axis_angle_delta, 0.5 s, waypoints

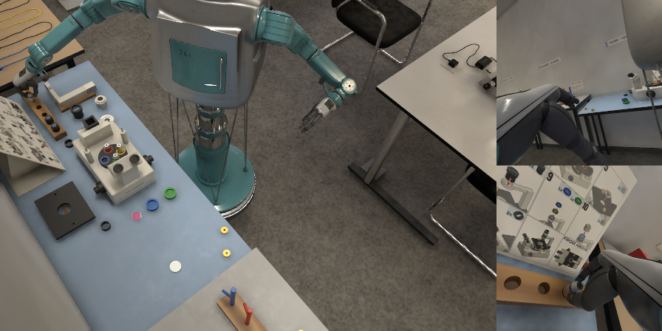R 187 -727 64, 0 0 -100, 49 -87 0, 9, tips 15 30 124, 16 63 125, 6 44 72. L 45 399 150, 46 -58 -67, -83 -1 -55, 96, tips 15 12 123, 21 -106 124, 4 -106 125. Base. Camera 1150 403 1471, -54 -10 -84, -27 96 6

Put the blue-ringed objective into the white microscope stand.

right position: 0.1 0.1 1.2; gripper: 0.0; thumb: 0.2 1.5 -0.5; index: 0.2 -1.4 -0.4; middle: 0.0 0.0 -0.5
left position: 0.0 0.0 0.0
base: 0.0 0.0 0.0
